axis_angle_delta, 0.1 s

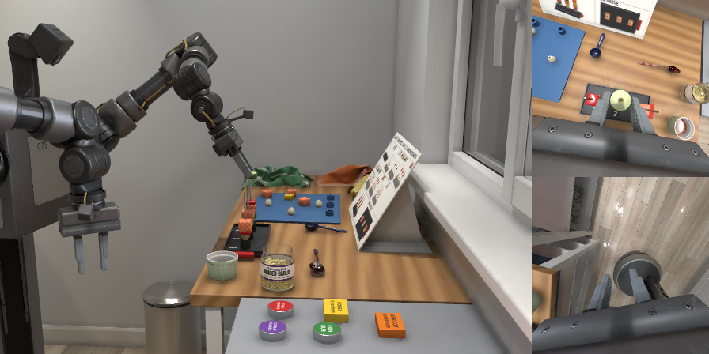R 401 -269 102, 0 0 -100, -71 -71 0, 32. L 550 245 201, 52 13 -85, 23 -97 0, 35. Base. Camera 1056 -1172 511, -30 93 -21, 95 31 0

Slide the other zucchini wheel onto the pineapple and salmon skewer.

right position: -0.1 0.1 0.0
left position: -0.4 -1.1 0.1; rotation: -0.40 -0.02 0.92 0.6; gripper: 2.9
base: 0.0 0.0 0.0
